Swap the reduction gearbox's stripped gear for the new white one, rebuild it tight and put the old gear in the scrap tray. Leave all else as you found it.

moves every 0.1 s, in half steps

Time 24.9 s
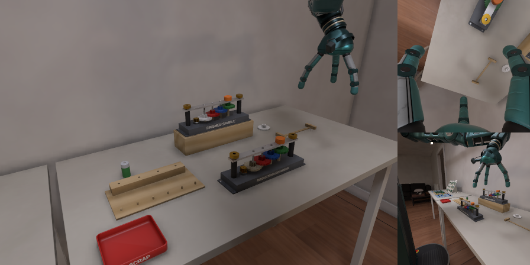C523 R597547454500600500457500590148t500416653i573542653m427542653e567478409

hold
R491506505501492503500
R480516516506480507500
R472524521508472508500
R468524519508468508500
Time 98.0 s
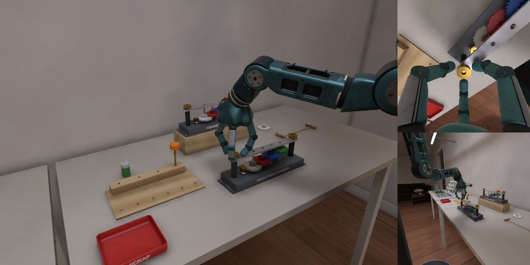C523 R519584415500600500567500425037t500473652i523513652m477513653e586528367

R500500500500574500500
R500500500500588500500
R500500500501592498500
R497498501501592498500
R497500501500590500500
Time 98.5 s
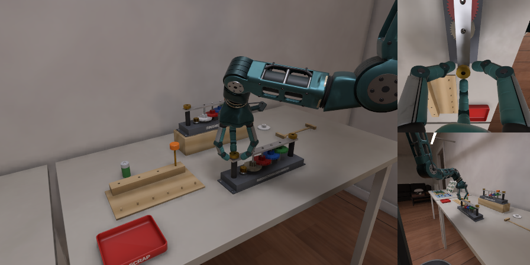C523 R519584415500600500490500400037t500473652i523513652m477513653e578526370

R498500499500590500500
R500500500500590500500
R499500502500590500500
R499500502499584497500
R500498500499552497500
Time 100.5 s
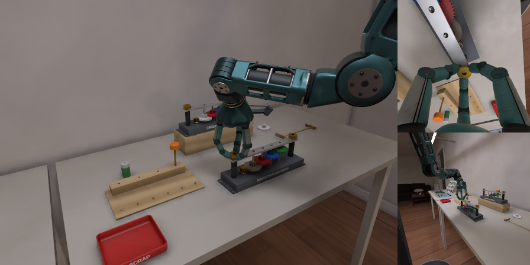C523 R518585415501600500457500410020t500482652i516509652m485509652e571525373

R502498496500442500500
R502498496499442502500
R502498496499444502500
R502498496502444501500
R502498496502442501500
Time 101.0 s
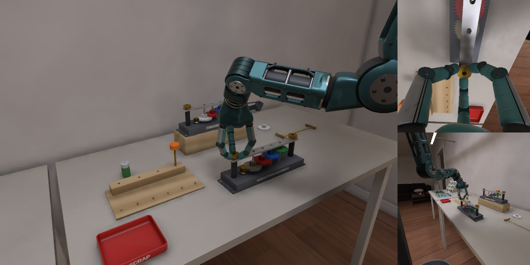C523 R518584415501600500514500401019t500482652i516509652m485509652e579527369

R503498497499444502500
R503498497499444502500
R503498497500442500500
R503498499500442500500
R503498499500448500500
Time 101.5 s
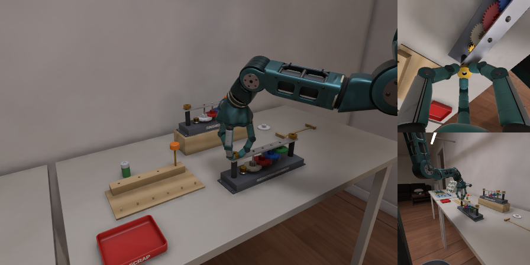C523 R518584415501600500562500422019t500482652i516509652m485509652e585528367

R503498499499468502500
R503498499499488502500
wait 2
Rt500515492i479488487m520489488
Rt500499500i499500500m501500500
Ri501500500m499500500
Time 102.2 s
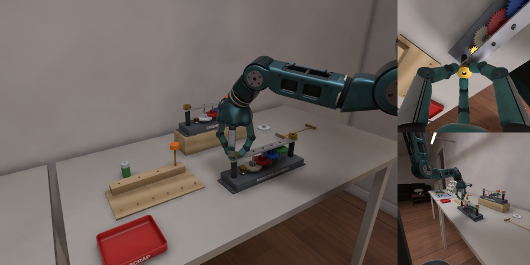C523 R518584415500600500569500428023t500480652i518510653m484509652e586528367

Rt500499500i501501500m499501500
Rt500499499i501501499m499501499
Rt500499499i502501499m499501499
Rt500495500i505503500m494503500
Rt500493500
Rt500495501
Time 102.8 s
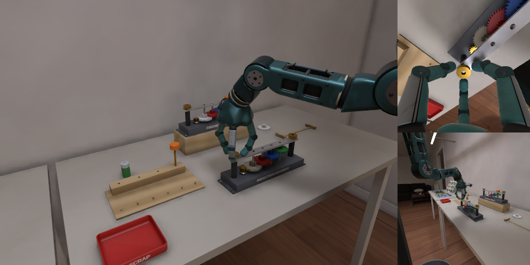C523 R519584415500600500569500428036t500473652i523513652m478513652e587528367

Rt500499500
R500500500500520500500
R500500500500556500500t500501500
R500500500500582500500
R500498500500590500500
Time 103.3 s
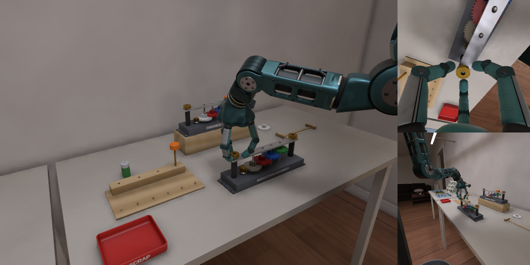C523 R519584415500600500532500405037t500473652i523514652m477513652e584527368

R498500499501590498500
R497500501501590498500
R497500501500590500500
R498500499500590500500
R500498500500590500500
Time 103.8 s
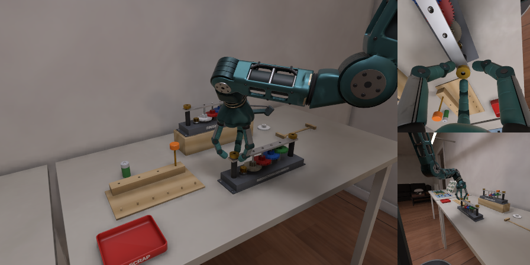C523 R519584415500600500450500413037t500473652i523514652m477513652e572525372

R500498500498590499500
R499500502498570499500
R499500502499534497500
hold
R501500498500500500500
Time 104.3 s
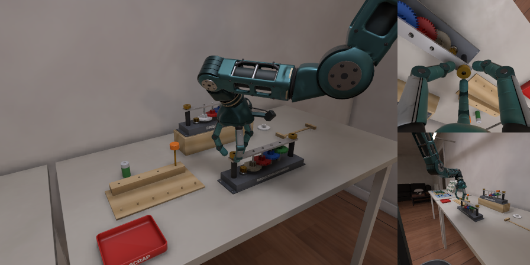C523 R518584415501600500420500440037t500473652i523514652m477513652e564522377

Rt500504500i496497500m504498500
R500500500
Rt500504500i496497500m504498500
Rt500504500i495497500m504498500
Rt500504500m504498500
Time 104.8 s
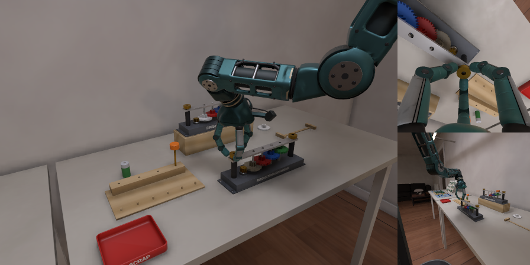C523 R519584415500600500420500440027t500478652i519511653m481511652e564522376

Rt500504500i495497500m504498500
Rt500501500i499499500m501500500
Rt500512494i485491491m515492492
Rt500523487i471484479m528484480
Rt500530481i463479469m536479470
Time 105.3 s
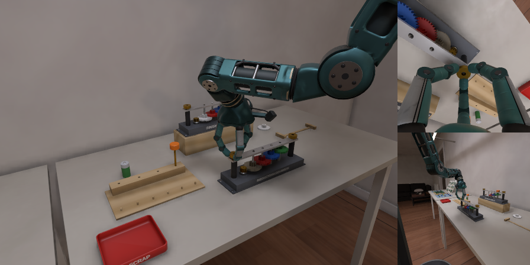C523 R519584415500600500420500440021t500481652i516509652m483510652e564522376

R498498499500488500500i465480471
R498498499500464500500t500528483
R497498501500448500500
R497498501500444500500
R498498499499444502500
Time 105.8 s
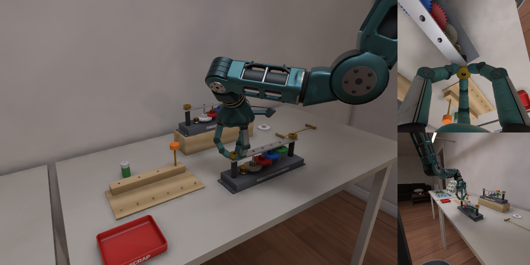C523 R519584415501600500448500415020t500482651i515509651m483510652e568524374

R498498499499442502500
R498498499502442501500
R498498499502444501500
R498498499500444500500
R498498499499444502500
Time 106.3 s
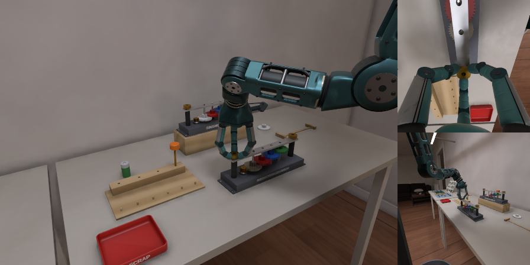C523 R519584415501600500498500400019t500482651i515509651m483510652e577526370

R499498497499444502500
R499498497500444500500
R499498497500444500500
R499498497499444502500
R499498497499444502500
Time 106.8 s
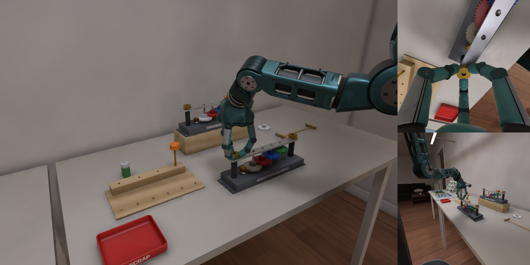C523 R519584415500600500549500413019t500482651i515509651m483510652e584527368

R499498497500444500500
R499498497500456500500
R499498497499478502500
hold
Ri465481472m536479470
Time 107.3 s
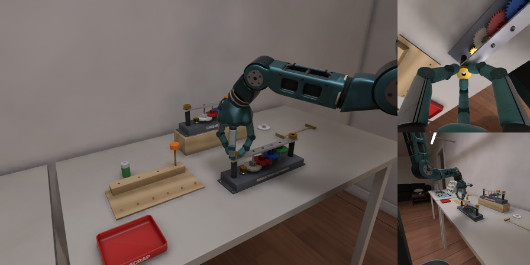C523 R519584415500600500570500428019t500482651i515509651m483510652e586528367

Ri465481472
Rt500514493i480490489m520488488
Rt500501500i499500500m501500500
Rt500499500i501500500m499500500
Rt500499500m499501500
Rt500499499i501500499m499501499
Rt500498499i501501499m498501499
Rt500494500i505503500m496502500
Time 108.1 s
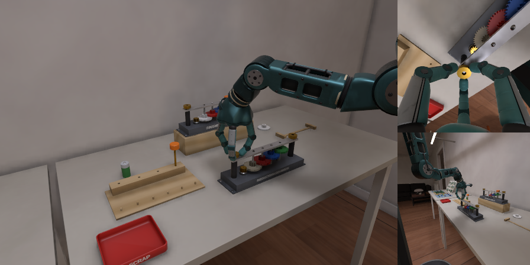C523 R518584415500600500569500428027t500478651i519511652m481511651e586528367

Rt500494501i506503500
Rt500496501
Ri502501500
R500500500500520500500
R500500500500556500500
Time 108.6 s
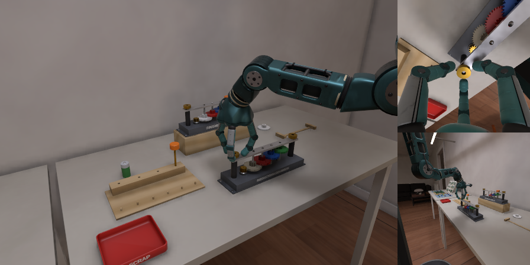C523 R519584415500600500561500421036t500473652i524514652m478513652e586528367

R498500499501582498500
R497498501501590498500
R497498501500590500500m499501500
R498500499500590500500
R498502499500590500500
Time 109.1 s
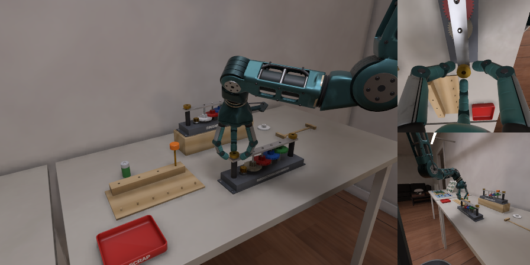C523 R518584415500600500482500402037t500473652i524514652m477513652e577526370

R498500499500590500500
R500500500501590498500
R500500500499590497500
R499500502498570499500
R499498502500534500500
